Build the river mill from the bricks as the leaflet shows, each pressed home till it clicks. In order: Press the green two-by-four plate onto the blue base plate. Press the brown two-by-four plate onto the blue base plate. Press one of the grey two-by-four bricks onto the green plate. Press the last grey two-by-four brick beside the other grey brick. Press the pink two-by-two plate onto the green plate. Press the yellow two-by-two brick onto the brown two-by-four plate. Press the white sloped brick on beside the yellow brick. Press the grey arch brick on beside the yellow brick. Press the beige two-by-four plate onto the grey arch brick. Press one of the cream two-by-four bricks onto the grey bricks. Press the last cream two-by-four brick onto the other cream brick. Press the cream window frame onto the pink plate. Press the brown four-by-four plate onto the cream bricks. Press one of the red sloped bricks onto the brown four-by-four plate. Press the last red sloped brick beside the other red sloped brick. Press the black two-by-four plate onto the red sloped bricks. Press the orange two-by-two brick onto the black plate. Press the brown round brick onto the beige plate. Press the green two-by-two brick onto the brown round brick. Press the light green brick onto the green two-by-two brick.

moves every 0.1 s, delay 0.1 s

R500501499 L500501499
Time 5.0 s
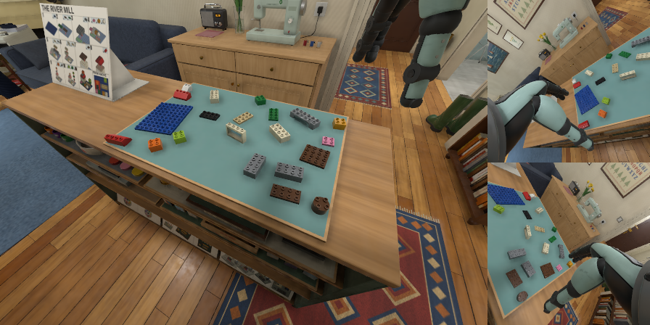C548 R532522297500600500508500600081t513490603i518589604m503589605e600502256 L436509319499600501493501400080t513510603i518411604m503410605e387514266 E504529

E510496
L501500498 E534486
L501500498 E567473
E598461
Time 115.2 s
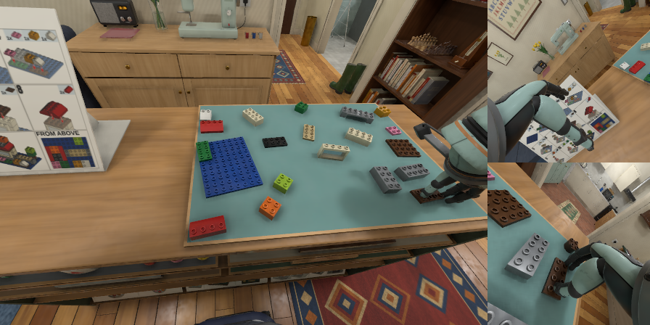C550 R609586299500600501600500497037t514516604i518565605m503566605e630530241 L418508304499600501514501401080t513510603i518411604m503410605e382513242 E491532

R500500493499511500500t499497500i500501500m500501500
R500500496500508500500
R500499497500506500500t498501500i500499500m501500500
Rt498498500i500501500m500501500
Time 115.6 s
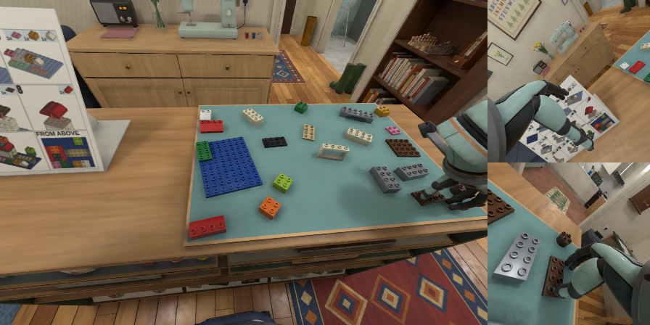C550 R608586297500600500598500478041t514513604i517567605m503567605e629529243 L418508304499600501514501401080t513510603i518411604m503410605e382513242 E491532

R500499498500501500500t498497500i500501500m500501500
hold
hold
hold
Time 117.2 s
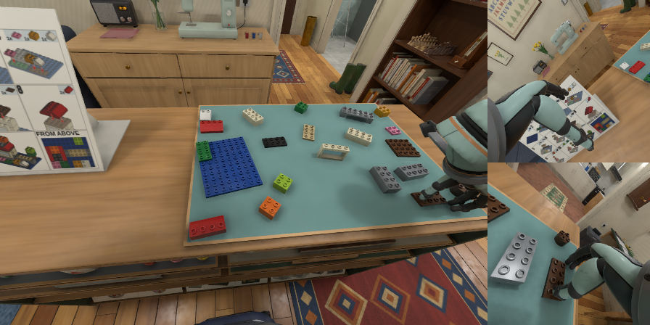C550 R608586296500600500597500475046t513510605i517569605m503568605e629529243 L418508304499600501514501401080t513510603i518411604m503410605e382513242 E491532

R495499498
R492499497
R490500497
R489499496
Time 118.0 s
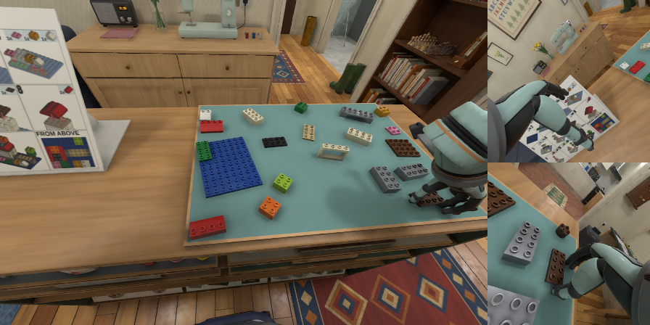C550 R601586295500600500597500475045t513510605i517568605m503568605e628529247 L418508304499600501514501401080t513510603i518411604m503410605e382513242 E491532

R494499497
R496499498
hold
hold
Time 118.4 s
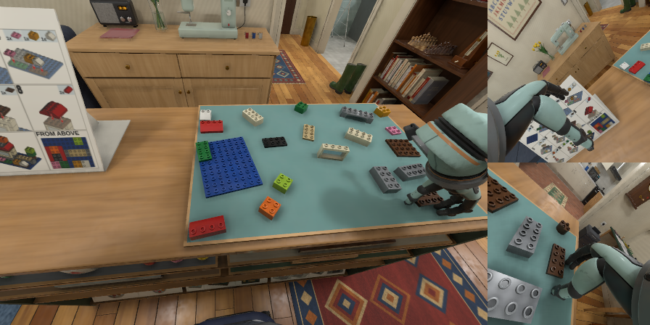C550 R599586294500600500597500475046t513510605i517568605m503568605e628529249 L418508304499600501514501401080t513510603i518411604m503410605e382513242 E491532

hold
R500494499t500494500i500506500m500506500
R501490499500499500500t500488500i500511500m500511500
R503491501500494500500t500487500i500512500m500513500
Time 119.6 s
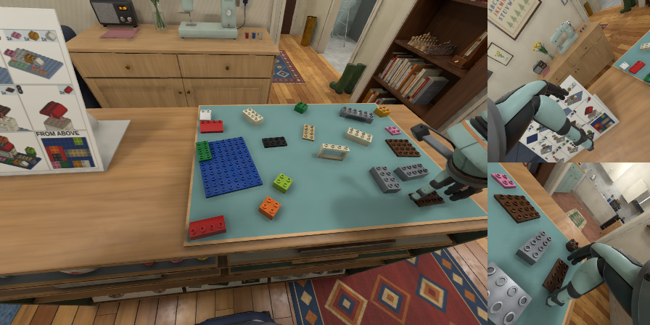C550 R604583298500600500599500512073t513497605i518582605m503582605e630529240 L418508304499600501514501401080t513510603i518411604m503410605e382513242 E491532

R501506500
R500504500
R500501500
hold
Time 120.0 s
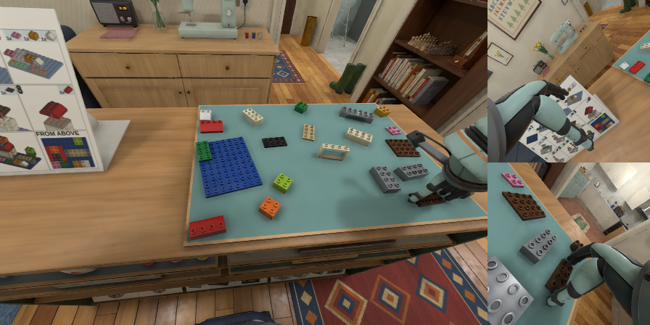C550 R605586299501600500599499517073t513497605i518582605m503582605e630529239 L418508304499600501514501401080t513510603i518411604m503410605e382513242 E491532

hold
R499500499
R499501499
R500501499
R500501499
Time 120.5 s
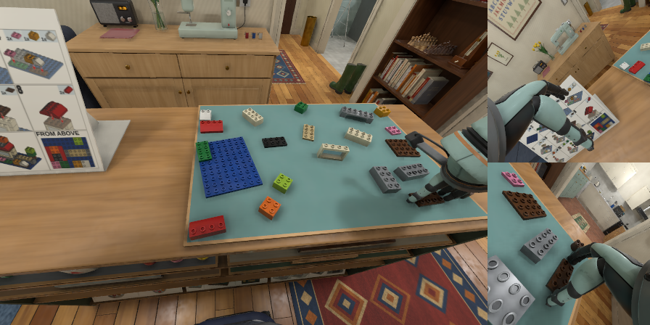C550 R605586299501600500599499517073t513497605i518582605m503582605e630529239 L418508304499600501514501401080t513510603i518411604m503410605e382513242 E491532

R500502499t500502500i500498500m500499500
Rt500507501i500495501m500497500
Rt500508501i500494501
Rt500506501i500497501
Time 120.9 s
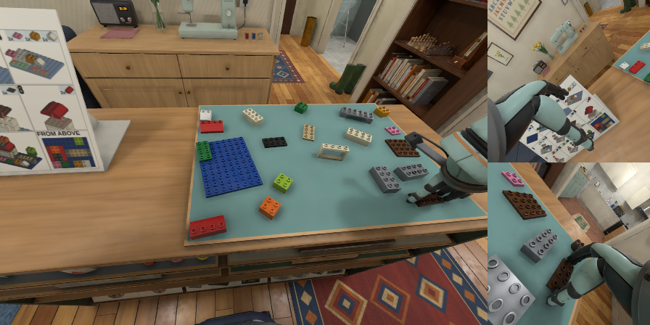C550 R605587299501600500599499517070t513498605i517580606m503581605e630529239 L418508304499600501514501401080t513510603i518411604m503410605e382513243 E491532

Rt500502500m501500500
Rt500496499i500504499m500502500
Rt500497499i500501499m501500500
R500500499t500507500i500494500m500496500
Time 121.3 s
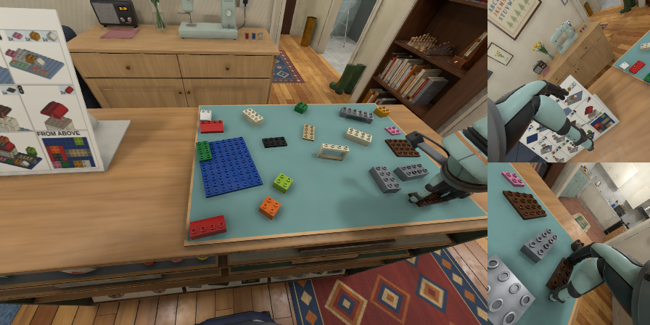C550 R605586299500600500599500517064t513503605i517578606m504580605e630529239 L418508304499600501514501401080t513510603i518411604m503410605e382513243 E491532

R499498499t501520500i500486500m500491500
R496498499t501524499i500484500m500490500
R493498497500501500500t501513499i500490499
R491501497500502500500t500498500i500501500m500499500
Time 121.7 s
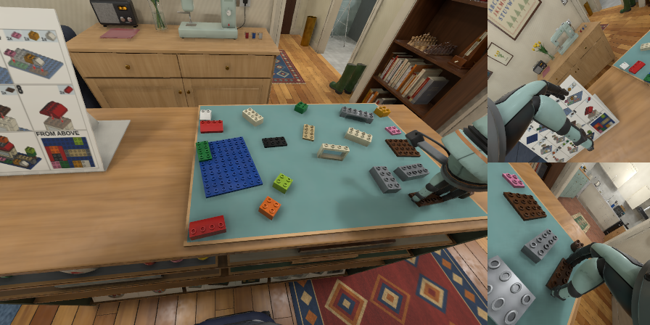C550 R604586299501600500599499517047t513513605i517570606m503574605e630529240 L418508304499600501514501401080t513510603i518411604m503410605e382513242 E491532

R489501498500502500500t500493500i500502500m500497500
R489501498500502500500t500488500i500506500m500501500
R489500498t500488500i500504500
R490501498500501500500t500496500i500494500m500496500
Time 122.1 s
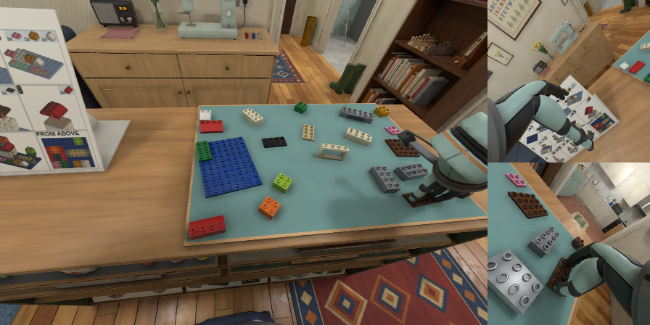C550 R600586298501600500599499514045t513515605i517572606m504574605e629529243 L418508304499600501514501401080t513510603i518411604m503410605e382513243 E491532

R491501498t500492500i500501500m500502500
R494500498500501500500t500498500i500497500m500498500
R496500498500501501500t500494500i500504500m500502500
R497500499t500499500i500498500m500497500
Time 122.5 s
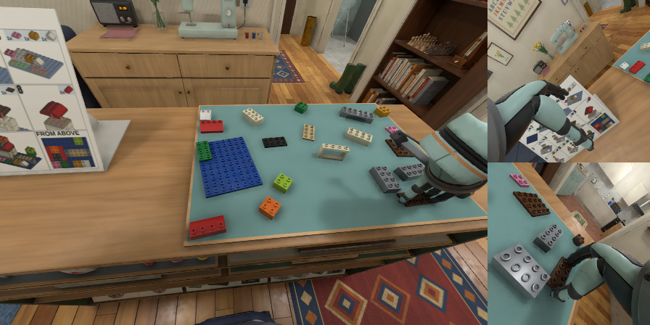C550 R597586298501600501599498512056t513507605i517573606m504576605e628529247 L418508304499600501514501401080t513510603i518411604m503410605e382513242 E491532

hold
Rt500497500i500503500m500500501
hold
hold
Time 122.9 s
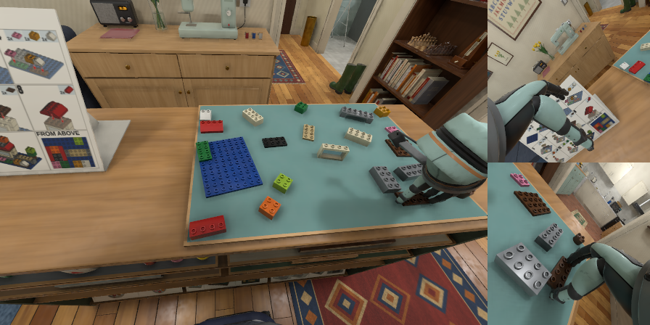C550 R596586298501600501599499512057t513505605i517573606m504575605e628528247 L418508304499600501514501401080t513510603i518411604m503410605e382513242 E491532

Rm500501500
R500500500
R500497499
R500493499m500499500
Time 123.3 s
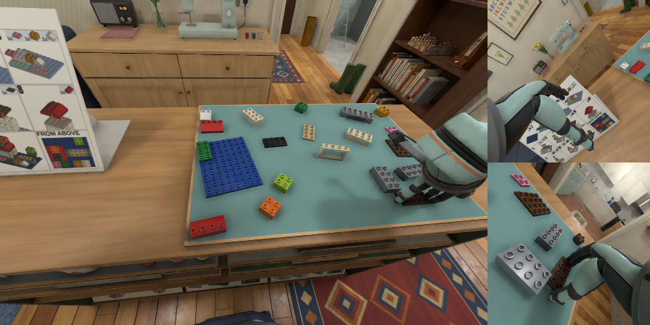C550 R596586298501600500599499512064t513502605i517578606m503578605e628528248 L418508304499600501514501401080t513510603i518411604m503410605e382513242 E491532

R500488499
R500485499
R500485498
R499487499
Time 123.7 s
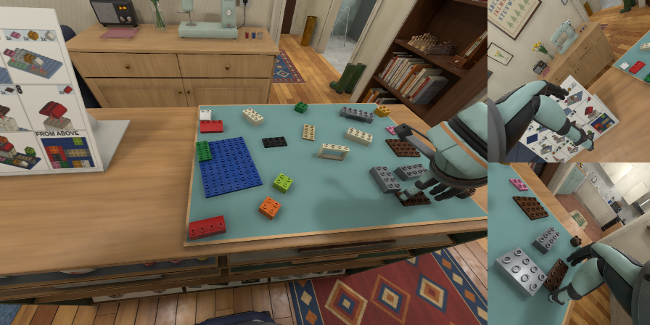C550 R596582297501600500599499512063t513502605i517578606m503578605e628528246 L418508304499600501514501401080t513510603i518411604m503410605e382513242 E491532

R500492500
R501495500
hold
hold
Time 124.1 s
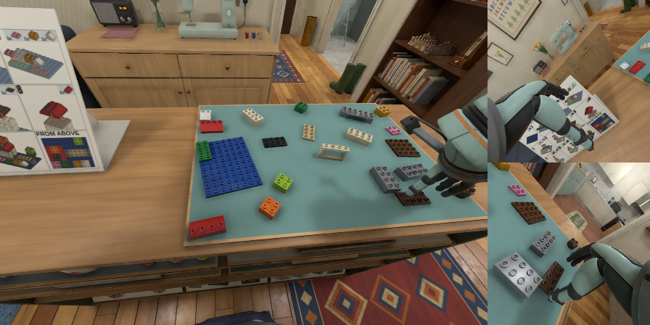C550 R596578298500600500599499512063t513502605i517578606m503578605e628528246 L418508304499600501514501401080t513510603i518411604m503410605e382513242 E491532

hold
Rt500499500m500499500
Rt500497500i499503500m500489497
Rt500493500i498507500m500473486
Rt500490499i496510498m501462467
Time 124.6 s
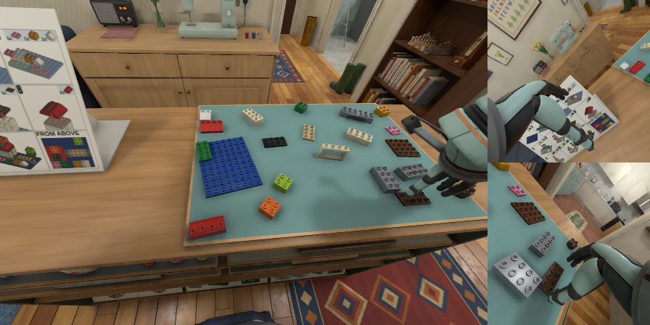C550 R596578298500600500599499512063t513501605i517578606m503575605e628528245 L418508304499600501514501401080t513510603i518411604m503410605e382513242 E491532

Rt500491498m502471462
Rm501485474
Rt500497499i499503499
Rm500499495
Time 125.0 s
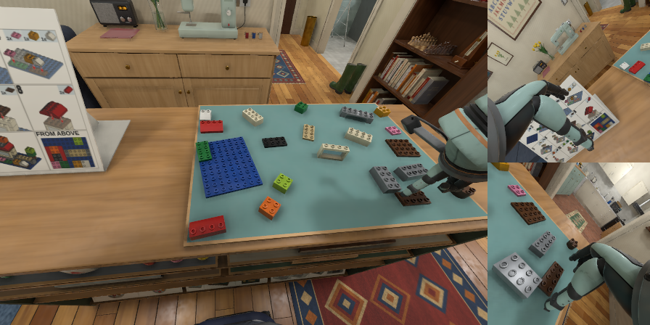C550 R596578298500600500599499512058t513491603i513585605m505538568e628528246 L418508304499600501514501401080t513510603i518411604m503410605e382513242 E491532

hold
hold
R500499500500499500500t500509500i500494501
R500499500500497500500t500513496i500488496
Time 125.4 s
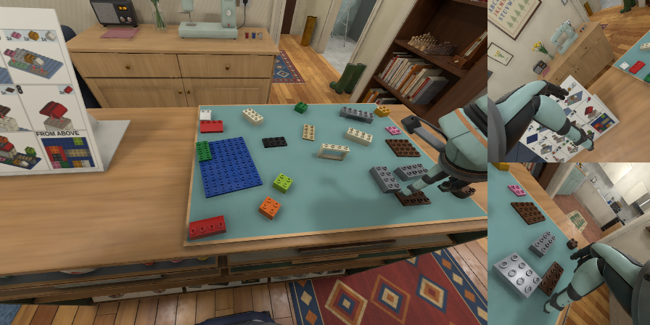C550 R596578298500600500599499512061t513490603i513588604m505537563e628528246 L418508304499600501514501401080t513510603i518411604m503410605e382513242 E491532

R500499501500493500500t500516489i500489494
R501498502500491500500t500513487i500489487
R502498503500489500500t500511490i500490489
R502498504500486500500t500505495i500491493
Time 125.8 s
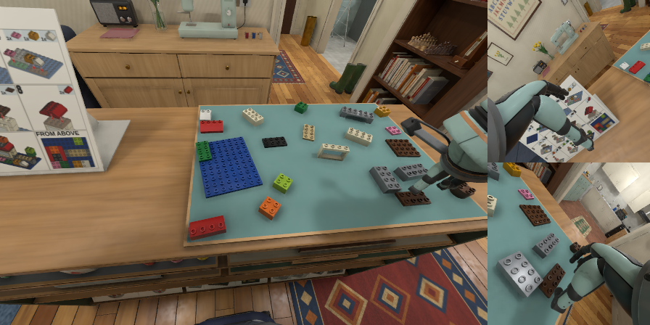C550 R596578299500600500597500523034t512508593i513572596m505537563e629528244 L418508304499600501514501401080t513510603i518411604m503410605e382513242 E491532

R502499504500485500500i500496498e503505490
R501499505500484500500i500497499
R501498505501484501500t501502500i500499500
R502498505501484501500t501502500
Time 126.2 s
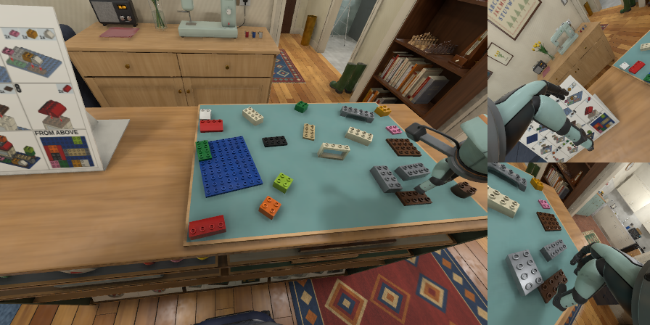C550 R597578301500600500589500545027t513512590i513566591m505537563e630529239 L418507304499600501514501401080t513510603i518411604m503410605e382513242 E491532

R502498504500484500500
R502498505500485500500
R502499506500485500500e502507491
R502499505500484501500
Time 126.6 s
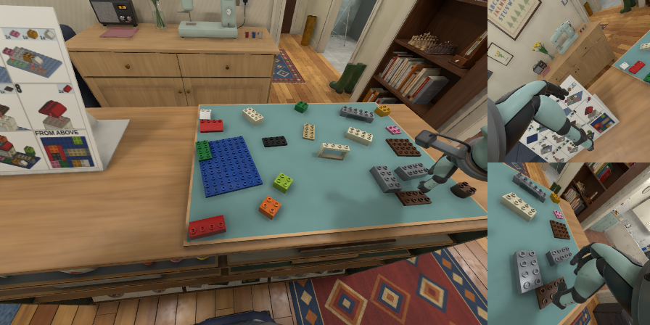C550 R598578304500600499576500565025t513513591i513565592m505537563e631530233 L418507304499600501514501401080t513510603i518411604m503410605e382513242 E491532

R501498503501484501500
R500498500501484500500
R499500497501485500500
R498500495500485500500
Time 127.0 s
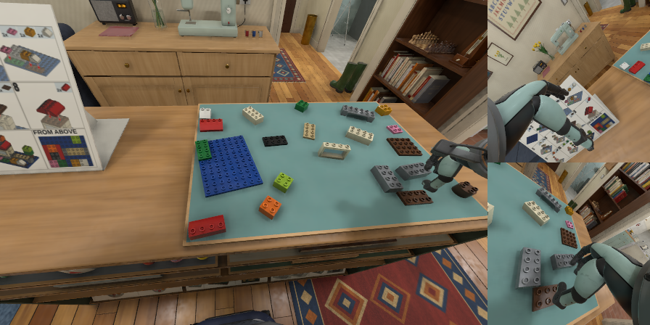C551 R598578304500600500558500581025t514513591i513565592m505537563e631533226 L418507304499600501514501401080t513510603i518411604m503410605e382512242 E491532

R498500495500484500500e501509487
R499500495500484500500
R499499495500485501500
R499500495500485501500
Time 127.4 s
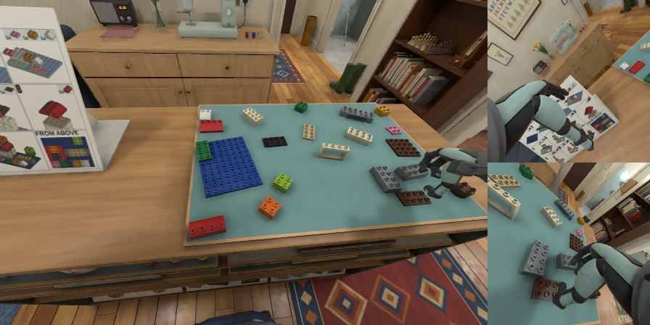C550 R598579303500600500537500593025t514513591i513565592m505537563e631537220 L418508304499600501514501401080t513510603i518411604m503410605e382513242 E491532

R499500495500484500500
R498500495500484500500
R498500495500485500500
R498500494500486500500
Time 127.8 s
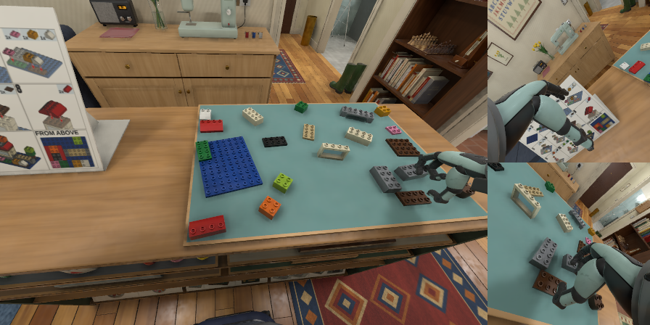C550 R597580301500600499514501599025t514513591i513565592m505537563e630539214 L418508304499600501514501401080t513510603i518411604m503410605e382513242 E491532

R499501494500487501500e498495491
R499503494500488501500
R499504494500490500500e497493494
R499506494501492500500
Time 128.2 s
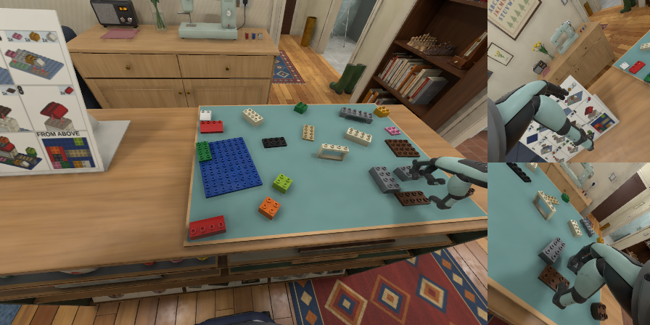C550 R597582300500600499494501600025t514513591i513565592m505537563e629539210 L418508304499600501514501401080t513510603i518411604m503410605e382513242 E491532

R499508496500495500500e499495498
R500508498
R500505498e500492503
R500501498
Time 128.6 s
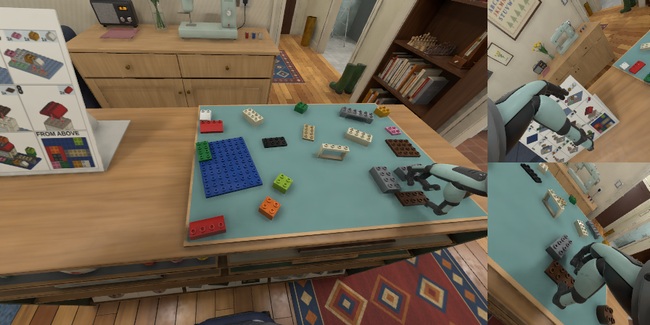C550 R597585298500600499488501599025t514513591i513565592m505537563e628537207 L418508304499600501514501401080t513510603i518411604m503410605e382513242 E491532

hold
hold
R500501500e500494504
R501504500
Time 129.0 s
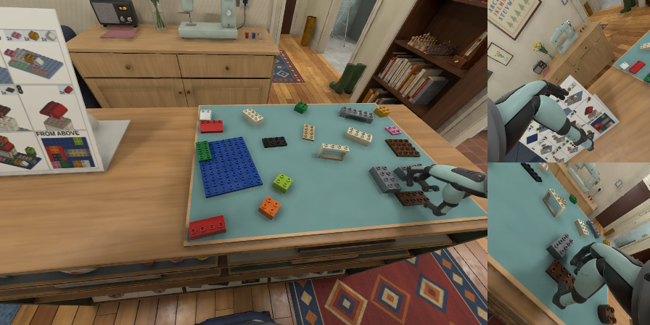C550 R597586298500600499488501599025t514513591i513565592m505537563e628536207 L418508304499600501514501401080t513510603i518411604m503410605e382513242 E491532

R501506499e500493504
R501505499500501500500
R500505499e500493505
R500505500
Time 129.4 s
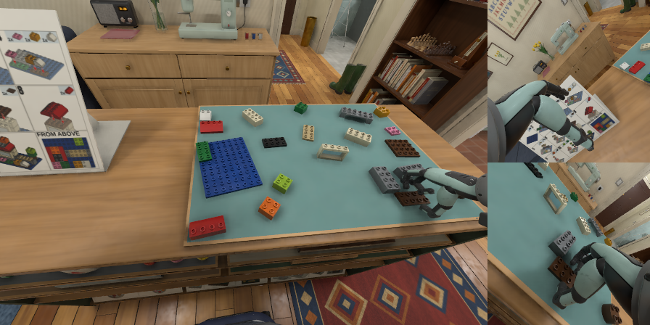C550 R597589299500600499489501599025t514513591i513565592m505537563e628533208 L418508304499600501514501401080t513510603i518411604m503410605e382513242 E491532

Re499493504
hold
hold
hold
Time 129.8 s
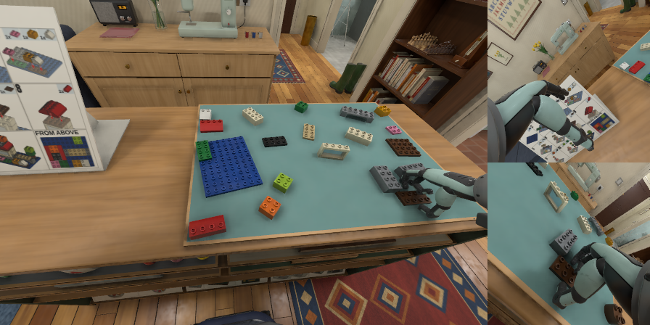C550 R597589299500600499489501599025t514513591i513566591m505537563e627530209 L418508304499600501514501401080t513510603i518411604m503410605e382513242 E491532

hold
R500500499t500504500i500495500
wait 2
Ri500495501
hold
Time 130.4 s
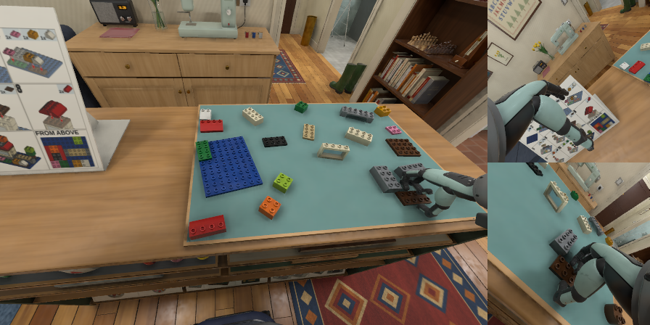C550 R597590299500600499489501599020t513517591i514562591m505537563e627530209 L418508304499600501514501401080t513510603i518411604m503410605e382513242 E491532

Rt500502500
Rt500503500i500498500
Ri500499500
Rt500502499i500497499m500500499
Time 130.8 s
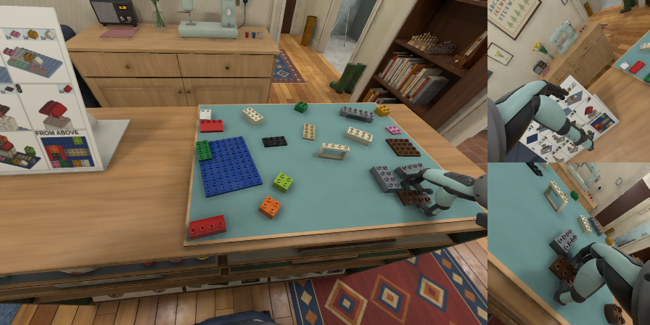C550 R597590299500600499489501599017t514518591i514558592m505536563e627530209 L418508304499600501514501401080t513510603i518411604m503410605e382513243 E491532

Rt501503499i501495499m500500497
Rt500503499
R500499499m500500497
Rt500503499i500496499m500500497
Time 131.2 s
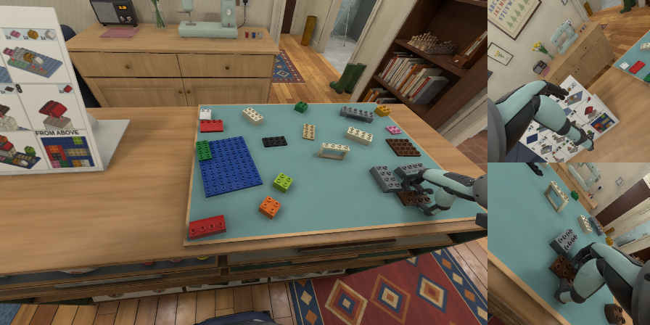C550 R597590299500600499489501599015t514519590i515556591m505537561e627530209 L418508304499600501514501401080t513510603i518411604m503410605e382513243 E491532

R500497499i500497500
R500494500t500501500m500500497
R500492500i500498500m500500499
R500490499i500501499
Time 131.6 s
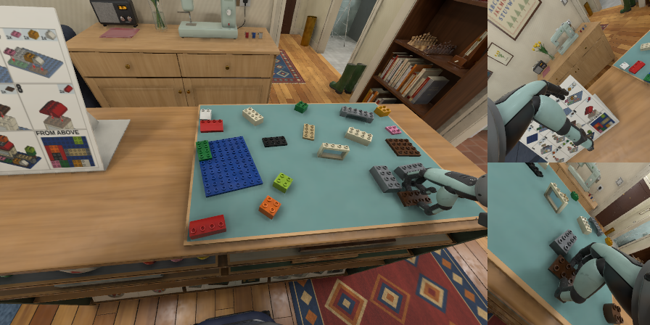C550 R597588298500600499489501599013t514521590i514555592m505537557e627530209 L418508304499600501514501401080t513510603i518411604m503410605e382513243 E491532

R500489498i500502500m500500502
R500489498
R500489499i499502501m500500505
R500489499
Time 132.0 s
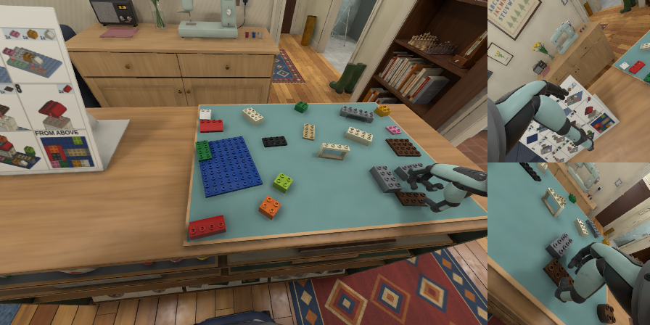C550 R597585298500600499489501599013t514521590i515556591m505537558e627530207 L418507304499600501514501401080t513510603i518411604m503410605e382513242 E491532

R500491499i500501500
hold
hold
hold
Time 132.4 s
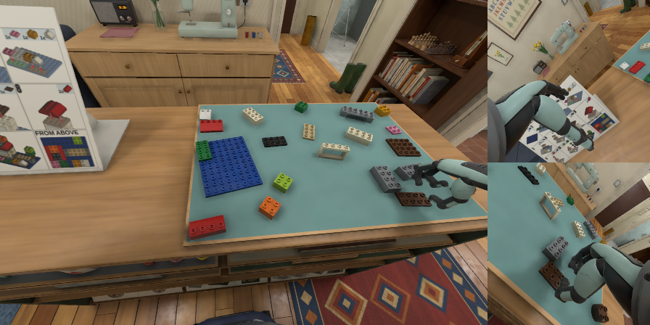C550 R597582298500600499489501599014t514521590i514557592m505537562e627529207 L418508304499600501514501401080t513510603i518411604m503410605e382513242 E491532

R499502498500503500500t500495501i499506500
R499505498501505500500t499492501i498509500
R500506498501506500500t499492501i499508500
R500506498500506500500t499495500
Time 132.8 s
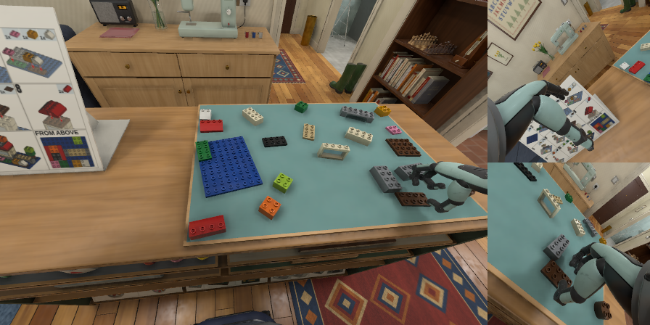C550 R597584298500600500494500600022t513516591i513563592m505537562e626529207 L418508304499600501514501401080t513510603i518411604m503410605e382513242 E491532

R499506498500504500500
R500506498500502500500
R500505498500501500500
R500505499500501500500
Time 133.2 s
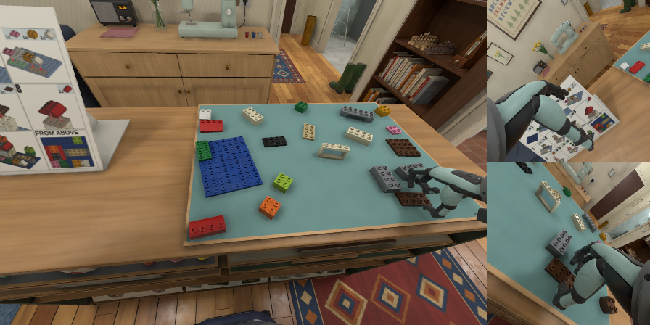C550 R597587297500600500499500600027t513512591i513566592m505537562e626528207 L418508304499600501514501401080t513510603i518411604m503410605e382513242 E491532

R499506499
R499506499
R500503499
hold
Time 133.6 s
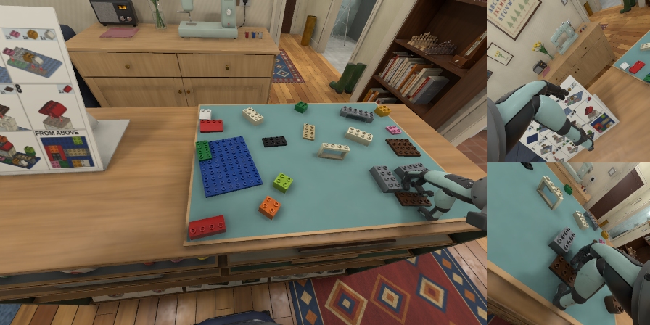C550 R597590298500600500500500600027t513512591i513566591m505537562e627528208 L418508304499600501514501401080t513510603i518411604m503410605e382513242 E491532

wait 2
R501501499t501506500i500495500
Rt502512500i501489501
R501500498i501488501
Ri501490501
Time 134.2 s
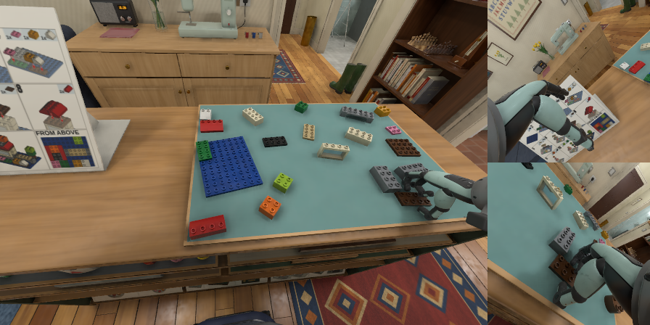C550 R597590298500600500500500600021t513516591i514563591m505537562e627528209 L418508304499600501514501401080t513510603i518411604m503410605e382513243 E491532

Ri501495500
Rt499497500i500498499
Rt499499499i501495498m500500498
Rt500500498i501493498m500500497
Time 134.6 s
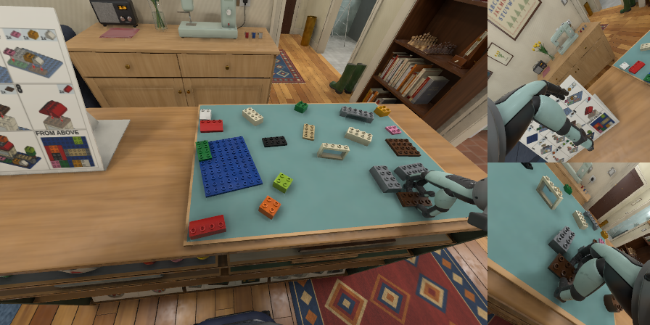C550 R597589297500600500500500600014t514520591i515556592m505537562e627528208 L418508304499600501514501401080t513510603i518411604m503410605e382513243 E491532

Rt500502499i501494499
Rt500503499m500500497
Ri500495499m500500497
hold
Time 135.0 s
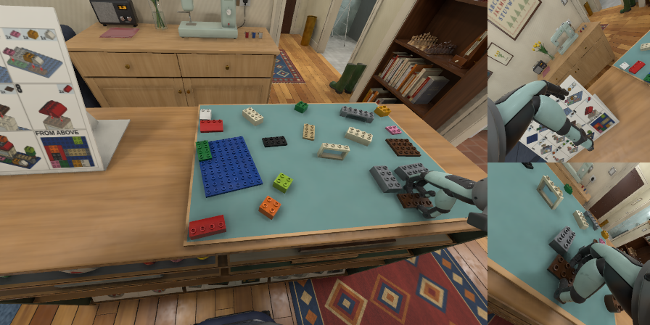C550 R597590297500600500500500600013t514519590i515553591m505537559e627528208 L418508304499600501514501401080t513510603i518411604m503410605e382513243 E491532

Rm500500497
R500499499t500503499
R500498499m500500498
R501495499i501494498
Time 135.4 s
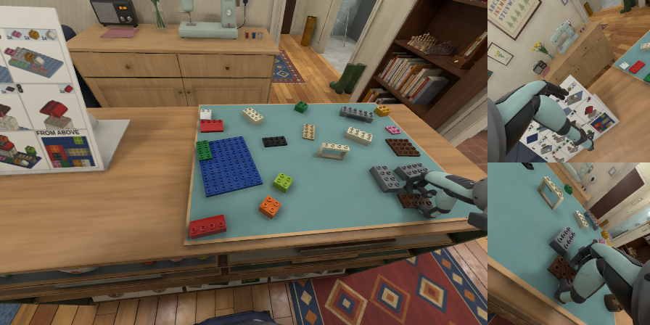C550 R597589297500600499500501600014t514519591i515554592m505537556e627528208 L418508304499600501514501401080t513510603i518411604m503410605e382513243 E491532

R501492499t500503499m500501499
R501491499t500503500i500497499e501503499
R500490498i500499499
R500489498t501503500
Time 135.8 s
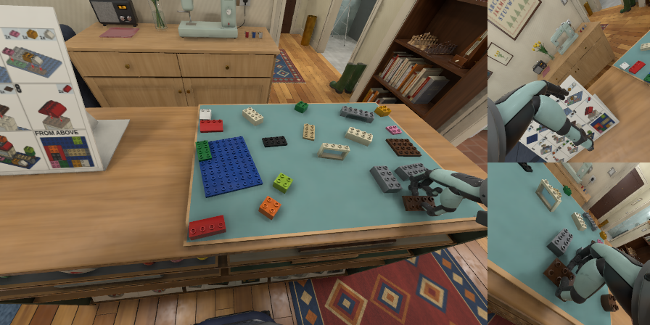C550 R597587297500600499500501600008t514523590i515549590m505538554e626528206 L418508304499600500514501401080t513510603i518411604m503410605e382513242 E491532

R500489499t501503500i500504501m500499508
R500490499m500499506
R500492500m500500505
Ri499501501m500500503
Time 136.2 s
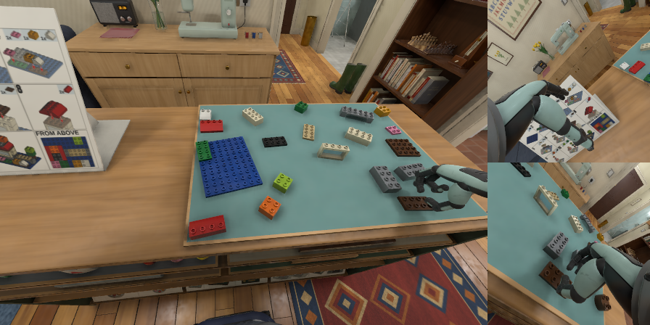C550 R597583297500600500500500600006t515526590i515551591m505537559e626529206 L418508304499600501514501401080t513510603i518411604m503410605e382513242 E491532

R500498499
hold
hold
R500501497t499494501i499506500
R500504496t499490501i499511499
